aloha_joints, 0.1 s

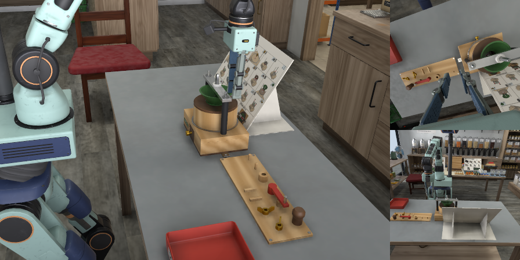R joints -6 28 -12 89 6 65 -6, 548 -30 1043, -2 0 -100, 3 100 0, 31. Torso joints 373. Base. Camera 141 -1052 1521, 24 84 -49, 96 -27 2
[-0.099, 0.492, -0.215, 1.556, 0.110, 1.128, -0.112, 0.22, 0.373, 0.000, 0.000, 0.000]

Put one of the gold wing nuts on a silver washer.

[-0.013, 0.521, -0.228, 1.553, 0.123, 1.104, -0.189, 0.21, 0.373, 0.000, 0.000, 0.000]
